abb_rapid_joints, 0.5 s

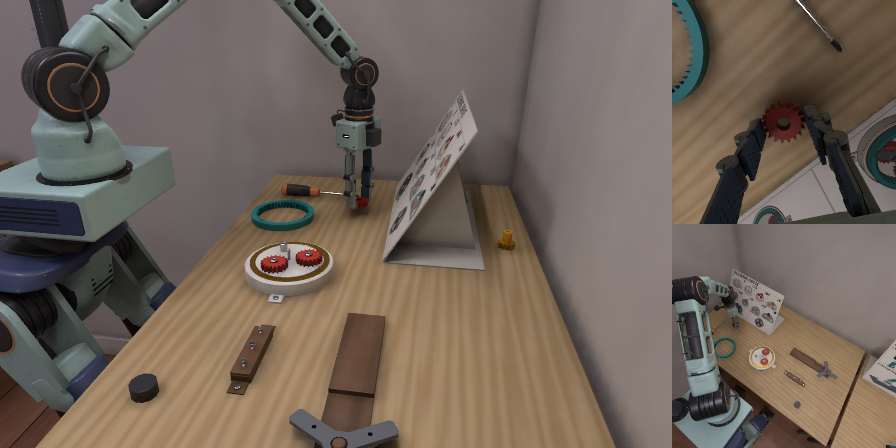R joints -50 49 -14 89 15 43 58, 449 365 46, 0 0 -100, 47 88 0, 48. Torso joints 355. Base. Camera 600 -701 466, -17 89 -42, 98 19 -1
MoveAbsJ [-50.4,49.4,-13.5,89.1,15.0,43.0,58.4], vmax, fine, tool0;
g_MoveTo 47.8;
Set_torso [355.0];
Set_base [0.0,0.0,0.0];

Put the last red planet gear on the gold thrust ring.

MoveAbsJ [-49.6,37.3,-16.9,106.3,16.5,38.8,62.1], vmax, fine, tool0;
g_MoveTo 43.2;
Set_base [-0.1,0.1,0.0];
